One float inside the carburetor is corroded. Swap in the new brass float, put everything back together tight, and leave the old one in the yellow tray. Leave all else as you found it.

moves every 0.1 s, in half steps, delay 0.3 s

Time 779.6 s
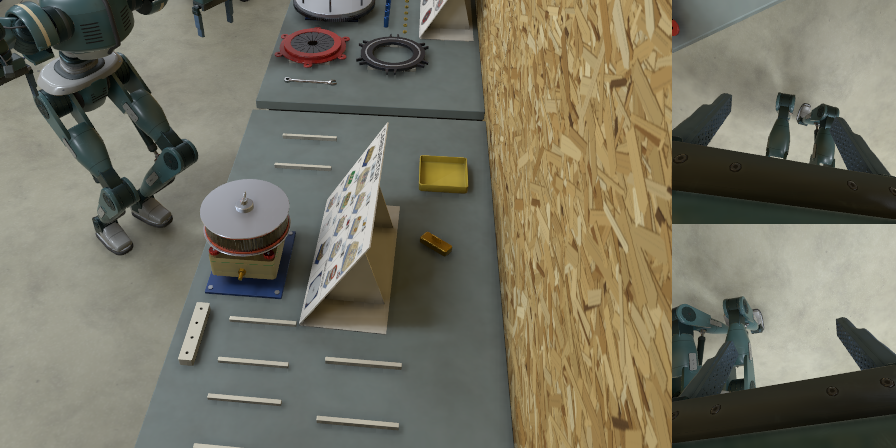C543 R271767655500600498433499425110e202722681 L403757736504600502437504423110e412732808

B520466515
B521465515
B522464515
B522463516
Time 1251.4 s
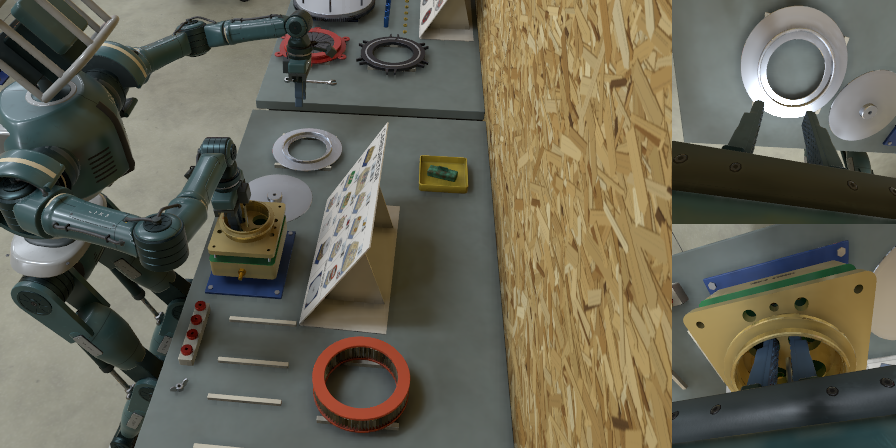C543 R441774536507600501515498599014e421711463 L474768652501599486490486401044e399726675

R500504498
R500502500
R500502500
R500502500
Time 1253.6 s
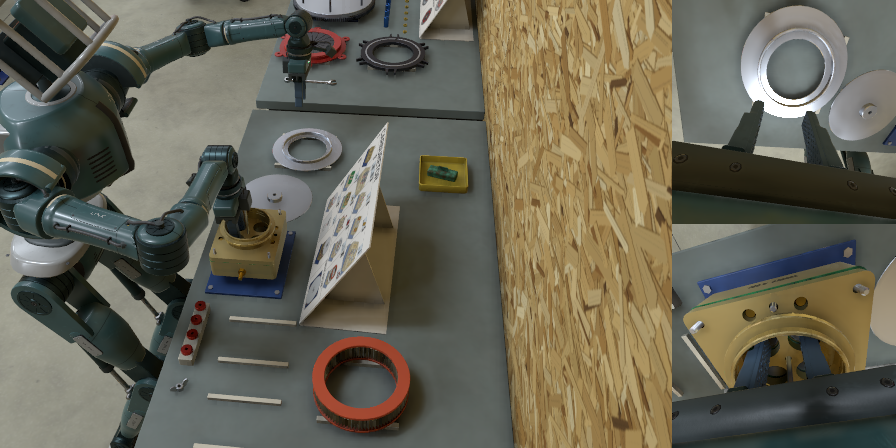C543 R441779536507600501515498599032e422714463 L474768652501599486490486401044e399726675

hold
R500498500
R498496500
R500490500
R500486500
R500484500
R498482500
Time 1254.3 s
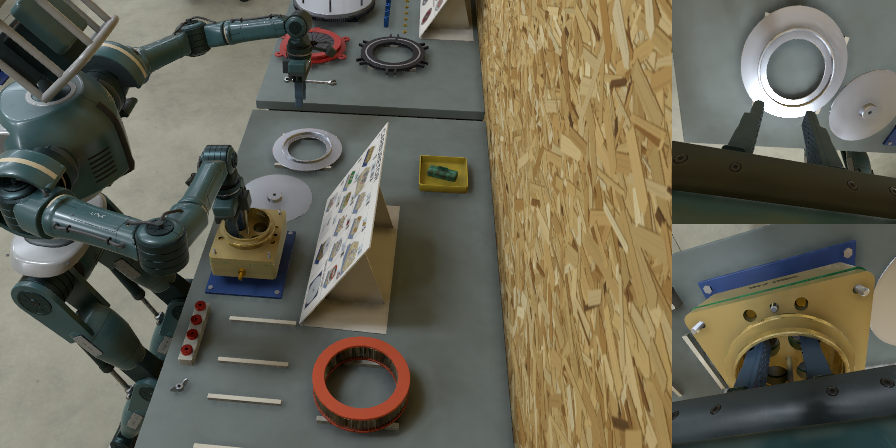C543 R441778536507600501515498599032e422714463 L474768652501599486490486401044e399726675

R498480498
R498478496
R495472495
R493468491
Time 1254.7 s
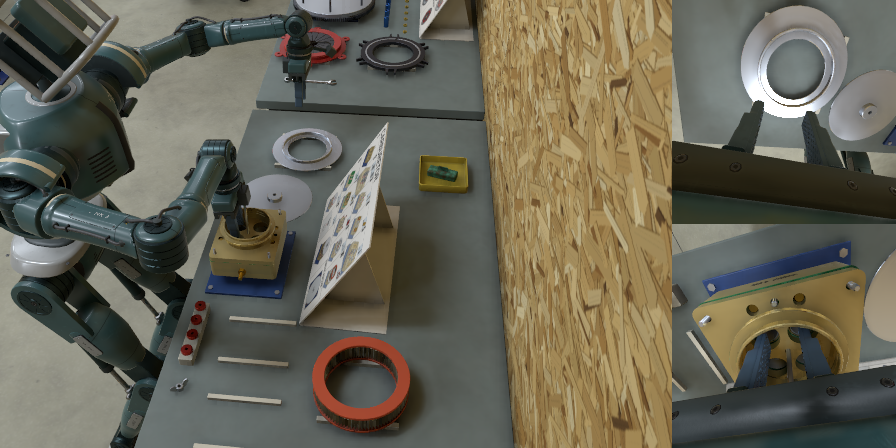C543 R441774536507600501515498599032e421712463 L474768652501599486490486401044e399726675

R492468487
R492472487
R495478493
R496486496
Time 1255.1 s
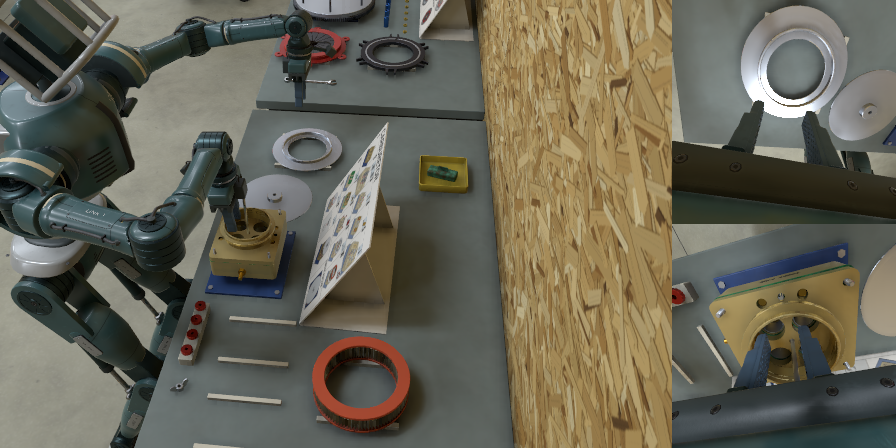C543 R440768534507600501515498599032e421709461 L474768652501599486490486401044e399726675

R498494498
hold
hold
hold
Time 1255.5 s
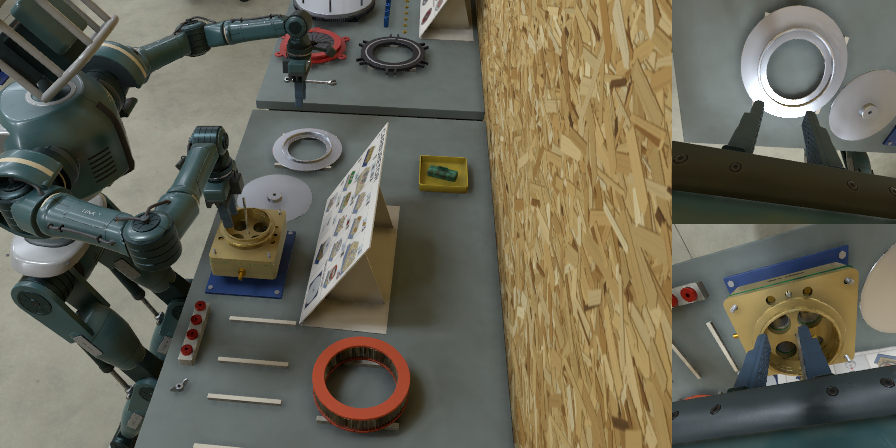C543 R439764533507600501515498599032e419707460 L474768652501599486490486401044e399726675

R498502496500496500500
R497502492500492500500
R494502485500484502500
R489504477500476502500e487498475
R489506471500472502500
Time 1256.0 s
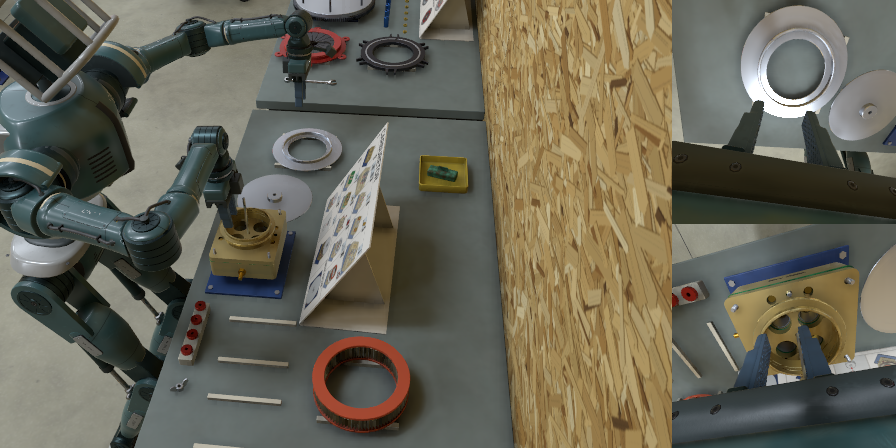C543 R438764532507600501514498599032e419707459 L474768652501599486490486401044e399726675

R488506467500468502500
R486506467500466502500
R486506467498466502500
R486506467498466504500
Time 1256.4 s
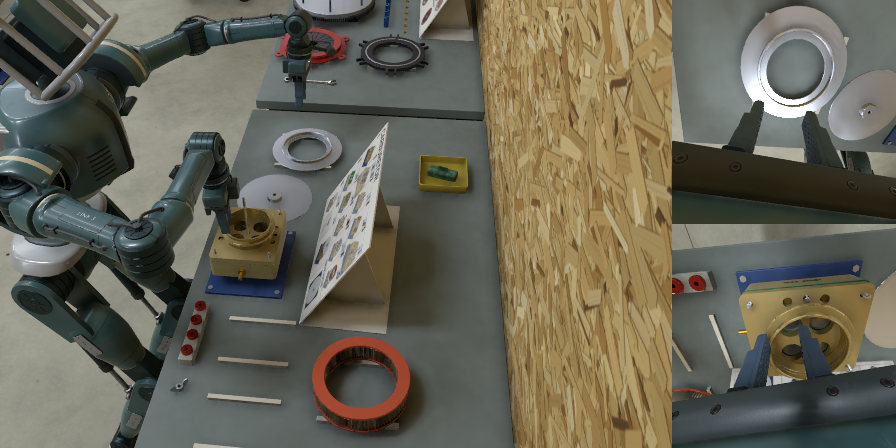C543 R437765528506600502497498600032e416707454 L474768652501599486490486401044e399725675

R486506465498466504500
R486506465498468502500
R486506465498468502500
R486506465498466502500
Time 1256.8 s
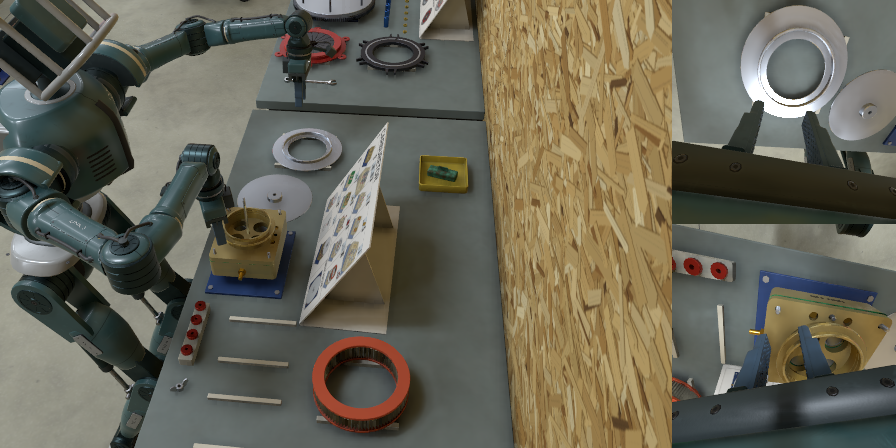C543 R433766521503600502471498596032e412708447 L474768652501599486490486401044e399725675

R486506465498466502500
R488506465498468502500
R488506465498468502500
R488510467498466502500
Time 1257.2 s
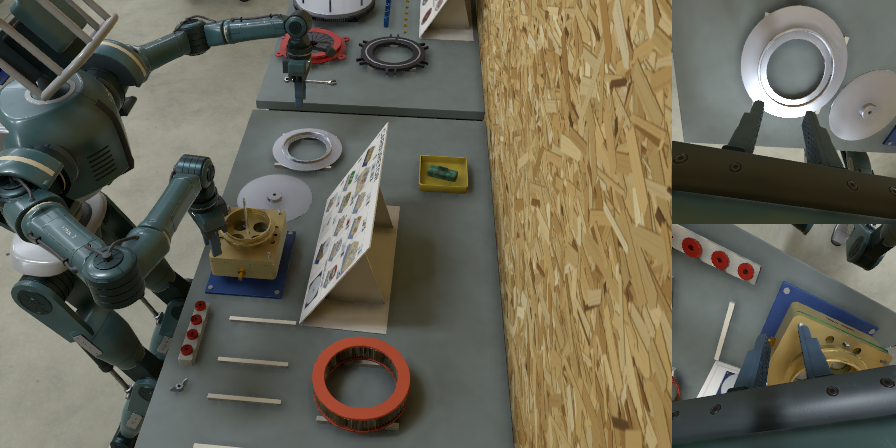C543 R430767513501600502448499585032e406710440 L474768652501599486490486401044e399725675

R487514471498466502500
R487524475498466500500
R490534479500466500500
R492540483500466500500
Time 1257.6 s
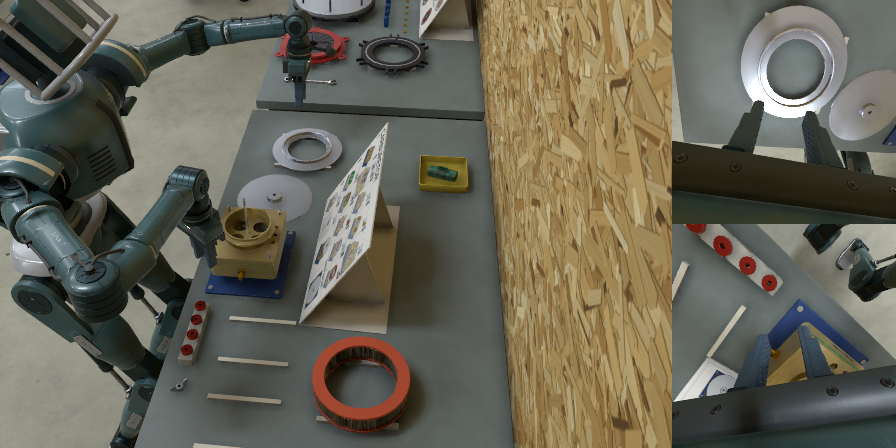C543 R427769506499600501427499569032e400711434 L474768652501599486490486401044e399725675

R492544483500466500500
R492546483500466500500
R492546483500468500500
R492542487500470500500
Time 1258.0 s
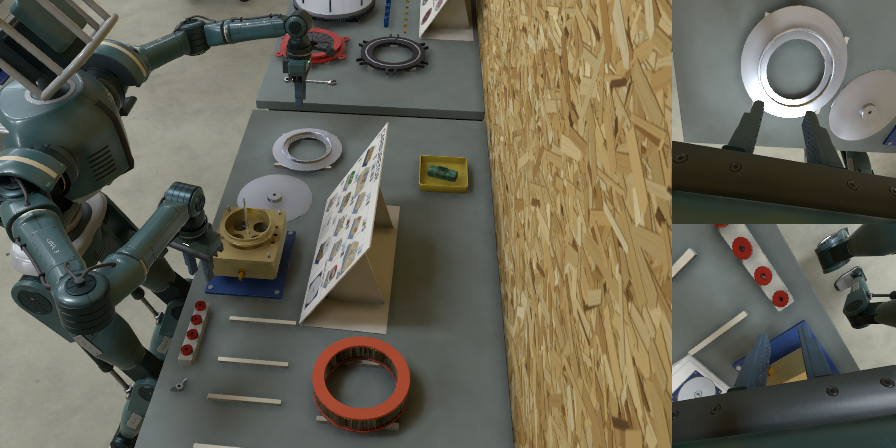C543 R425776501499600500412499547032e396714431 L474768652501599486490486401044e399725675

R493536489500474500500e493506495
R495524493500482500500 Le502504500
R497512494500490500500e496504498
R500506498
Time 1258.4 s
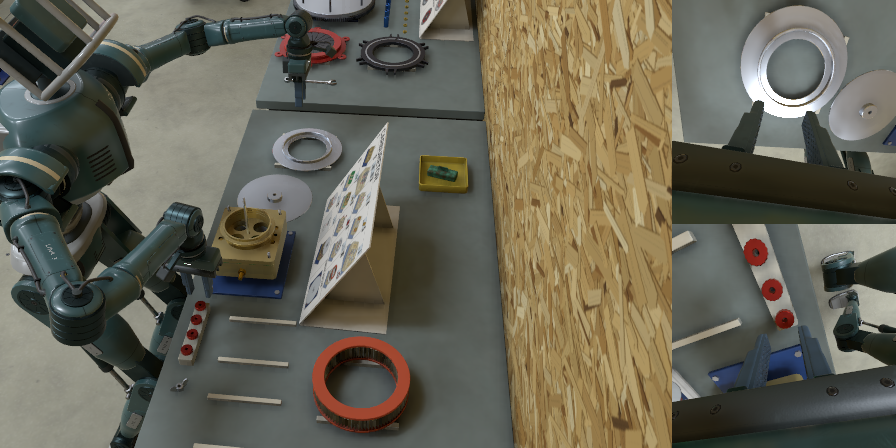C543 R423786498498600499403499524032e392719429 L474768652501599486490486401044e399725675

hold
hold
R500500500
hold
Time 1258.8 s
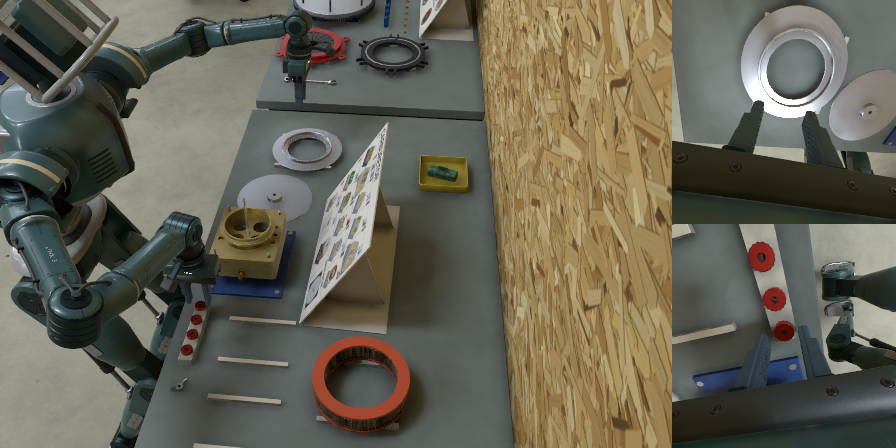C543 R422790496499600499401499515032e391719428 L474768652501599486490486401044e399727675

R500504500
R500506500
R498510498
R498514498
R498516500
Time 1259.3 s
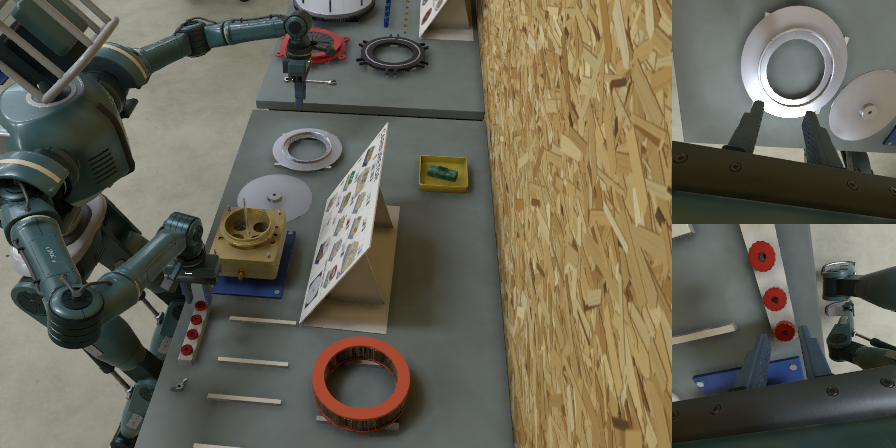C543 R422791497499600499401499515032e392719428 L474768652501599486490486401044e399727675

R500516500
R500514500
R500510500
R500506500
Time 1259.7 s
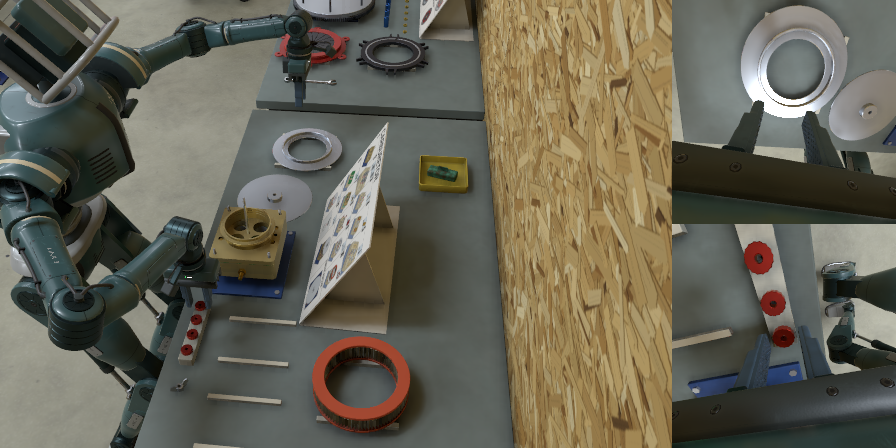C543 R421794496499600499401499515032e392721428 L474768652501599486490486401044e399727675

R500504500
hold
hold
R500500500500500500468
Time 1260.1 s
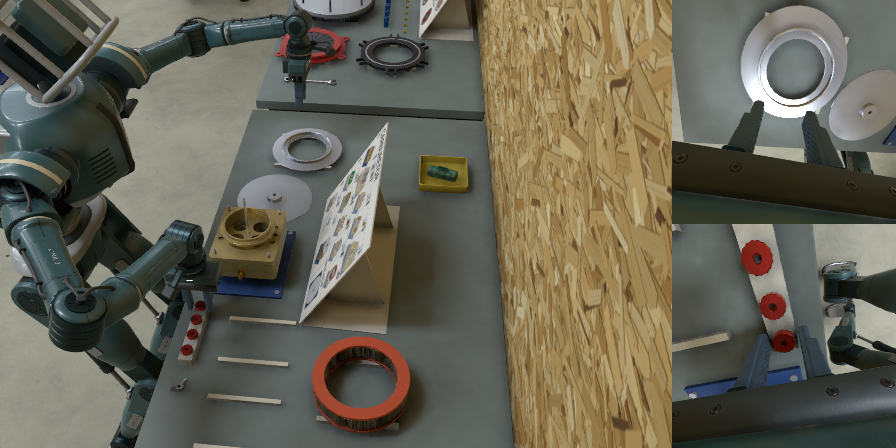C543 R422796496499600499401499515032e392722428 L474768652501599486490486401044e399727675

hold
hold
hold
hold
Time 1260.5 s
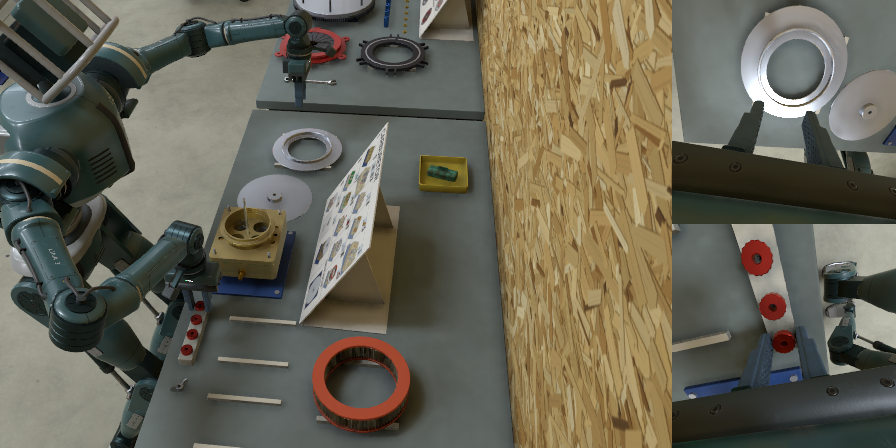C543 R422796496499600499401499515024e392722428 L474768652501599486490486401044e399727675

hold
R500496500
R500492502
R500486502
R502480500500498500500
R504476500500496500500
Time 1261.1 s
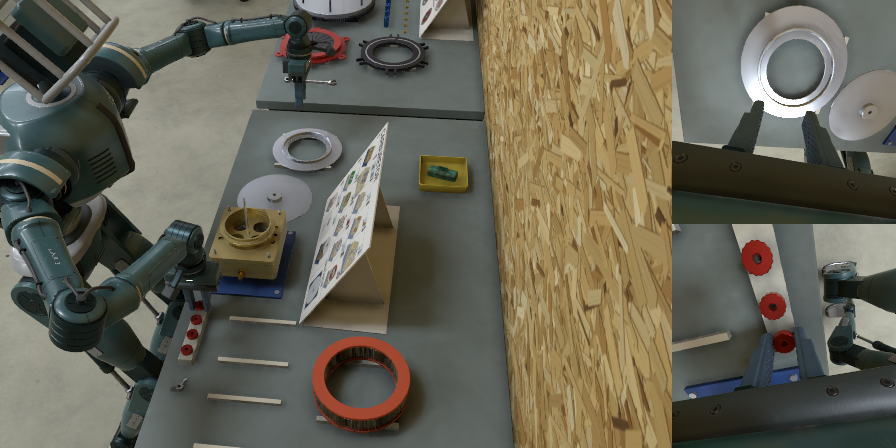C543 R422795496499600499401499515023e392722428 L474768652501599486490486401044e399727675

R506472501500492500500
R510470501500484500500
R516468502500478500500
R521468504500474500500
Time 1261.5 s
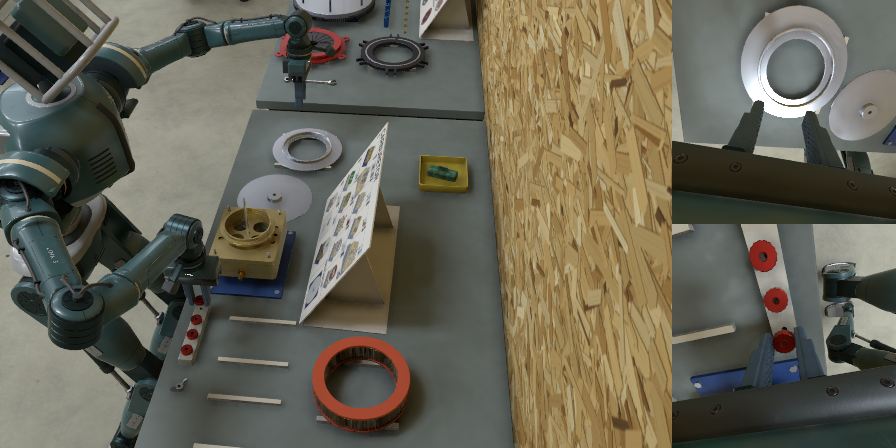C543 R422791497499600499401499513023e392720428 L474768652501599486490486401044e399727675

R523466505498468500500
R523466505500466500500
R525466505500468500500
R525466505500468500500e513478511
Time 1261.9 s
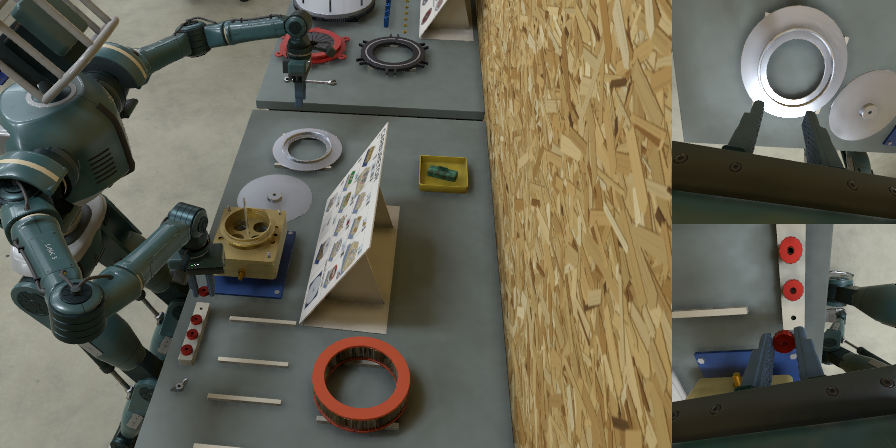C543 R426783497499600499400499494023e393717429 L474768652501599486490486401044e399727675

R525466505500468500500 Le500494500
R525468505500466500500
R527472509500466500500
R528480515500468500500
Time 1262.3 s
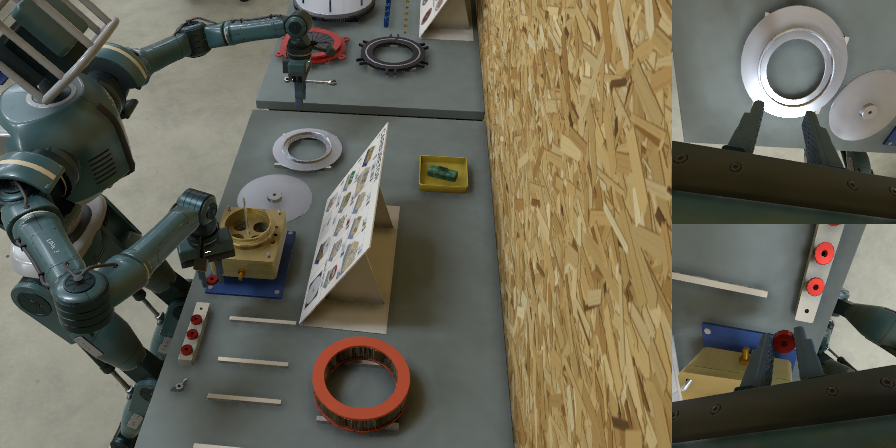C543 R431776498499600499405499469023e396713431 L474768652501599486490486401044e400727675

R531482523500466500500
R531488527500466500500
R531492527500466500500
R533492528500466500500
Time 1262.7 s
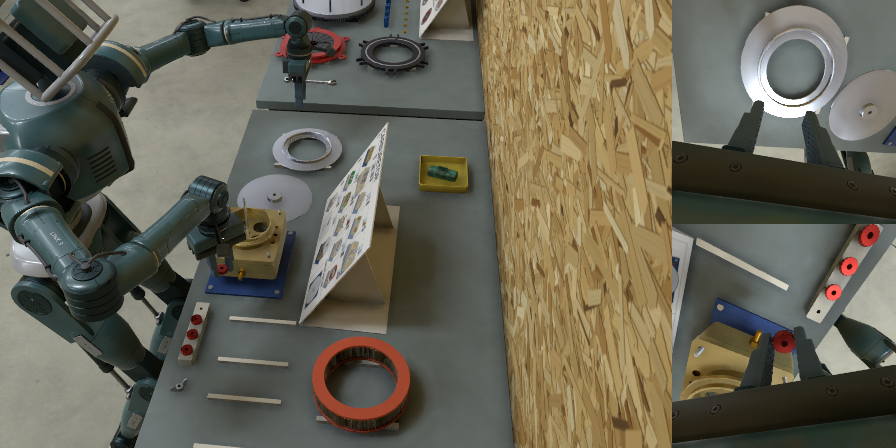C543 R437770501499600499416499446023e400709434 L474768652501599486490486401044e399726675

R534490530500466498500
R532492531500466498500
R532492531500466500500
R532492529500466500500
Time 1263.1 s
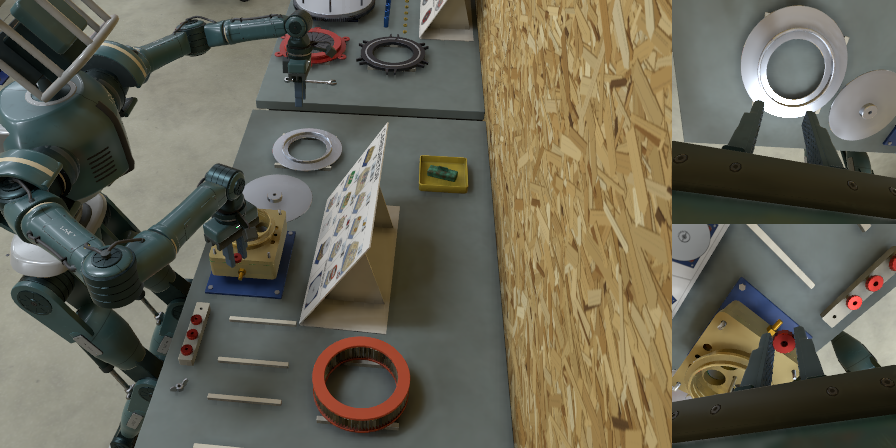C543 R444768507500600498433498425023e406708440 L474768652501599486490486401044e399726675

R533492528500466500500
R533492528500466500500
R532492529500466498500
R532490529500464498500
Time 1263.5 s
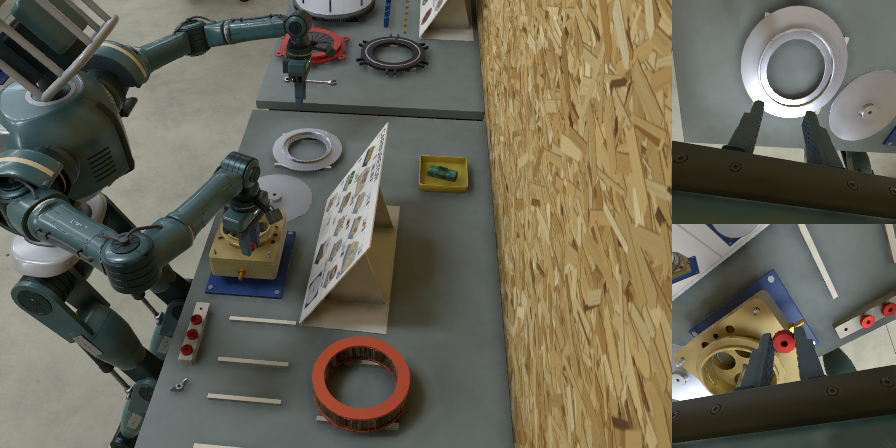C543 R451766513500600498455498411023e412708448 L474768652501599486490486401044e399726675

R532490529500464500500
R530492531500466500500
R526494533500466500500
R516496536500468500500
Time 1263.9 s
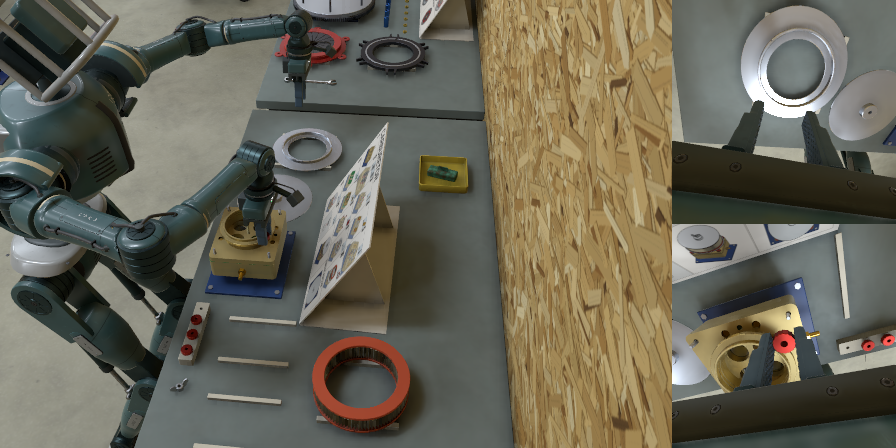C543 R458764519501600498481498402023e417708456 L474768652501599486490486401044e399726675

R509498539502468498500
R503498540502466498500
R501500540500468500500
R499500542500468500500
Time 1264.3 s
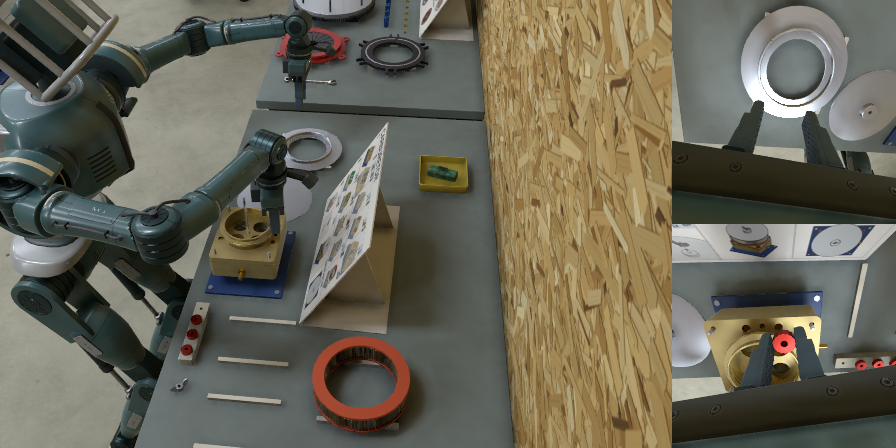C543 R463763527501600498507498400023e422708464 L474768652501599486490486401044e399726675

R499500544500468500500
R499500542500468500500
R499502542500466500500
R499502542500466500500
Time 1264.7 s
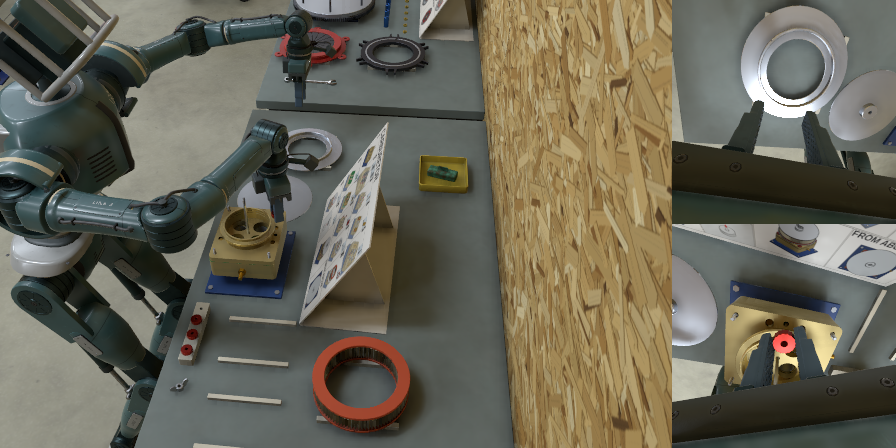C543 R463763536501600499532499405023e424708471 L474768652501599486490486401044e399726675

R499502540500468500500
R498502536502472500500
R500504532502476498500
R499508522500482498500
